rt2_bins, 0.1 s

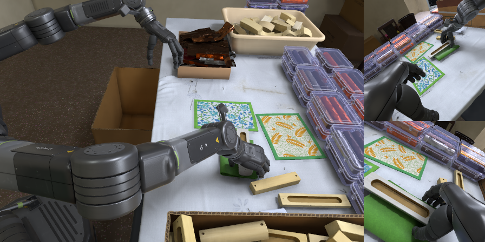R 630 -553 23, 20 13 -97, 68 -73 5, 61, tips 15 9 124, 21 85 126, 4 85 126, -13 85 122, -28 87 109. L 650 -158 192, -16 -20 -97, -45 89 -11, 80, tips 15 1 124, 21 -94 126, 4 -94 125, -13 -95 121, -28 -96 107. Camera 143 -732 636, 54 50 -68, 71 -71 4

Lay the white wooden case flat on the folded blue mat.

0 128 127 136 128 128 128 94 128 128 128 128 128 128 128 128 128 128 128 128 128 128 128 128 128 128 128 128 128 42 128 128 128 128 128 128 128 128 128 128 128 128 128 128 128
